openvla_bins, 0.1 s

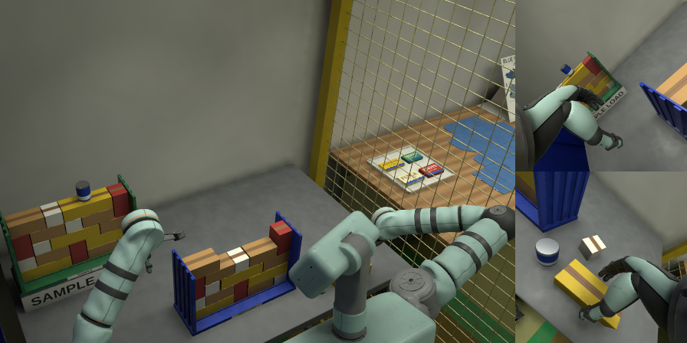R 282 279 1598, -7 94 35, -58 -32 75, 63, tips 13 1 105, 18 77 106, 4 77 106. L -273 207 1263, 1 79 61, 52 52 -68, 62, tips 13 -2 105, 18 -76 106, 3 -76 105. Base. Camera 1188, 5 -82 -58

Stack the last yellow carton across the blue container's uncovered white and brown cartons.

128 133 132 128 128 128 145 128 131 128 128 125 128 128 125 128 128 128 128 128 128 128 195 128 128 128 128 128 128 128 128 128 128 128 128
